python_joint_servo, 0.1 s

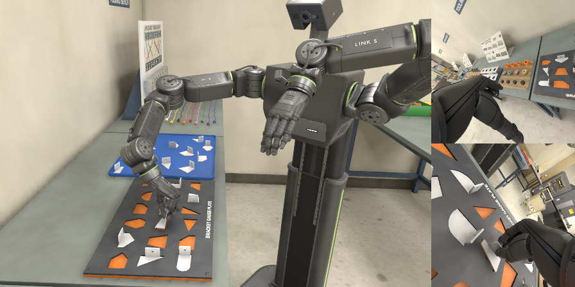R joints 86 38 -111 73 132 -64 -118, 535 -172 44, 22 8 -97, -66 75 -9, 0, tips 13 35 104, 20 46 105, 6 46 105, -8 34 48, -18 34 44. L joints 142 40 -121 125 87 -67 82, 460 117 324, 0 0 -100, -100 0 0, 81, tips 13 10 103, 18 -89 104, 3 -90 105, -11 -90 102, -24 -88 86. Torso joints 759. Base. Camera 1067 445 571, -72 -60 -35, -65 76 4
right.servo_j([1.507, 0.661, -1.943, 1.266, 2.300, -1.123, -2.054])
right.gripper.move(0.000)
right.move_thumb(0.013, 0.035, 0.104)
right.move_index(0.020, 0.046, 0.105)
right.move_middle(0.006, 0.046, 0.105)
right.move_ring(-0.008, 0.034, 0.048)
right.move_little(-0.018, 0.034, 0.044)
left.servo_j([2.472, 0.705, -2.103, 2.182, 1.523, -1.163, 1.438])
left.gripper.move(0.081)
left.move_thumb(0.013, 0.010, 0.103)
left.move_index(0.018, -0.089, 0.104)
left.move_middle(0.003, -0.090, 0.105)
left.move_ring(-0.011, -0.090, 0.102)
left.move_little(-0.024, -0.088, 0.086)
torso.move(0.759)
base.move(0.000, 0.000, 0.000)

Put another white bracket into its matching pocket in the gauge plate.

right.servo_j([1.494, 0.655, -1.942, 1.259, 2.295, -1.116, -2.059])
right.move_thumb(0.015, 0.048, 0.099)
right.move_index(0.018, 0.040, 0.103)
right.move_middle(0.005, 0.039, 0.102)
right.move_ring(-0.008, 0.035, 0.048)
